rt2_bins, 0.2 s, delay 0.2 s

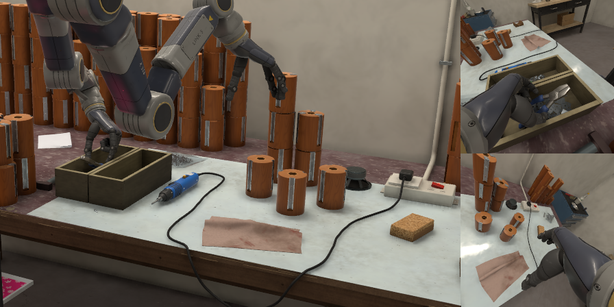R 523 44 341, 0 0 -100, 100 0 0, 96, tips 15 -12 123, 21 106 124, 4 106 125, -13 107 122, -28 104 102. L 264 471 79, -34 -32 -88, -68 73 0, 31, tips 15 -16 125, 16 -80 125, 6 -44 74, -9 -40 65, -21 -39 59. Camera -196 -1437 718, 39 87 -30, 92 -40 4

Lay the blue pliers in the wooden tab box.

0 128 128 128 128 128 128 0 128 128 128 128 128 128 128 128 128 128 128 128 128 128 128 129 126 142 133 123 128 153 128 123 128 128 131 128 128 128 128 128 128 128 128 128 128
